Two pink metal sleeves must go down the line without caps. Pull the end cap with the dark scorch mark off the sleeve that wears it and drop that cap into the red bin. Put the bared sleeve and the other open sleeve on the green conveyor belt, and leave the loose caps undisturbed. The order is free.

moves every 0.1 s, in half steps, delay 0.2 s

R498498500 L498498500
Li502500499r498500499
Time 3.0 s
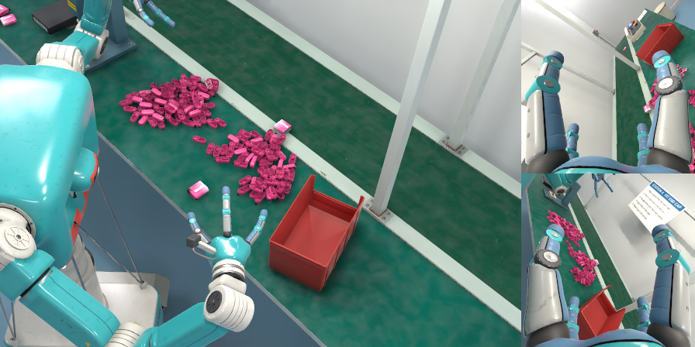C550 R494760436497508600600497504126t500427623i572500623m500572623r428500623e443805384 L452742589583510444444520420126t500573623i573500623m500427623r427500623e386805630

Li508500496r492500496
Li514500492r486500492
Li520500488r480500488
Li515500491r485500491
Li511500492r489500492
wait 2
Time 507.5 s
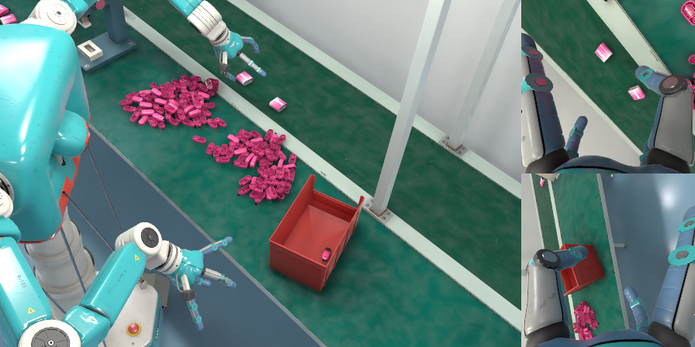C550 R488797418571571498436565540070t500459622i596500608m500541622r404500608e424742354 L502798598551584516440548437090t500551623i595500610m500448623r406500611e418733631

L498496499
hold
hold
hold
hold
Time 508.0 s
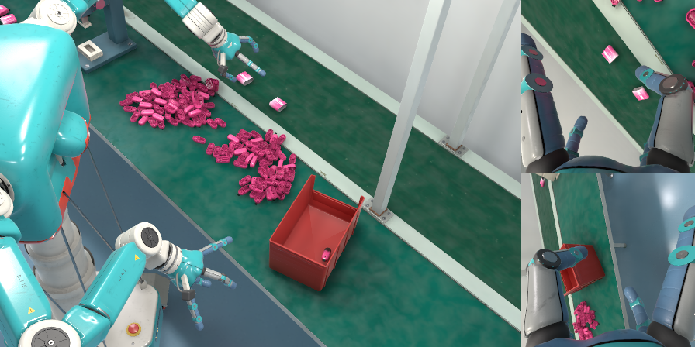C550 R488797418571571498436565540070t500459622i596500608m500541622r404500608e424742354 L502796596555582517442552437090t500551623i595500610m500448623r406500611e418733631

hold
hold
hold
hold
hold
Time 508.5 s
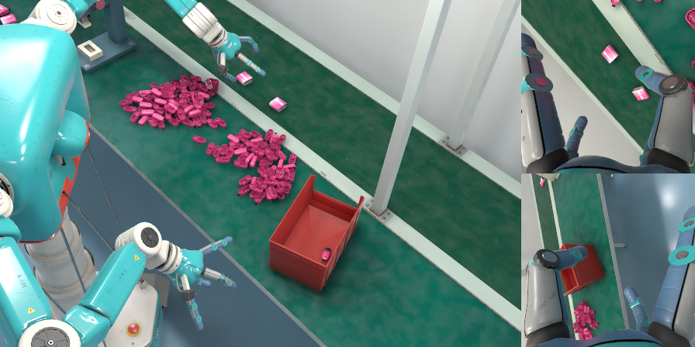C550 R488797418571571498436565540070t500459622i596500608m500541622r404500608e424742354 L502796596555582517442552437090t500551623i595500610m500448623r406500611e418733631

hold
hold
hold
hold
hold
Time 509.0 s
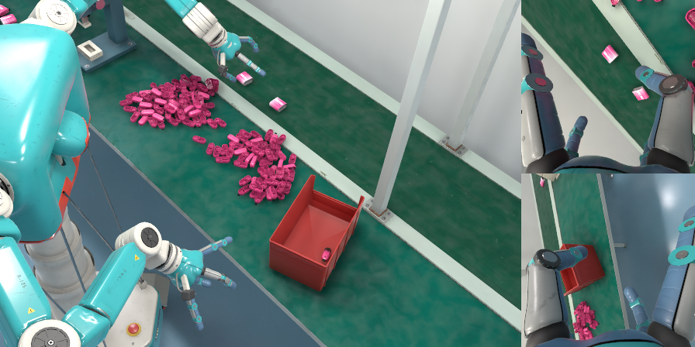C550 R488797418571571498436565540070t500459622i596500608m500541622r404500608e424742354 L502796596555582517442552437090t500551623i595500610m500448623r406500611e418733631

done
